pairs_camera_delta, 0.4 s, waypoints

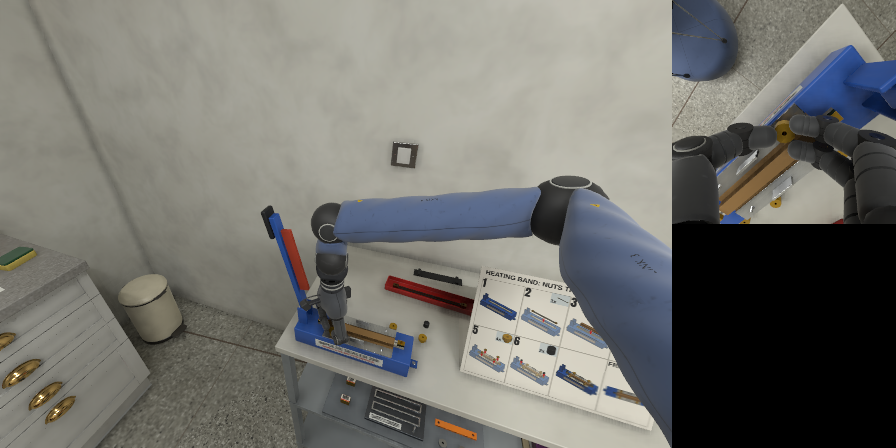R -8 303 801, 1 84 54, -36 -50 79, 11, tips 0 -19 159, 15 15 160, -15 15 160. Camera 771, 0 -84 -54

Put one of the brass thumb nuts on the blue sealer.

position x=+0 y=+1 z=+1 rotation rx=-0.1 ry=-5.8 rz=-3.6 grip=+2 thumb thumb_x=+0 thumb_y=-2 thumb_z=+0 index index_x=+0 index_y=+2 index_z=+0 middle middle_x=+0 middle_y=+2 middle_z=+0
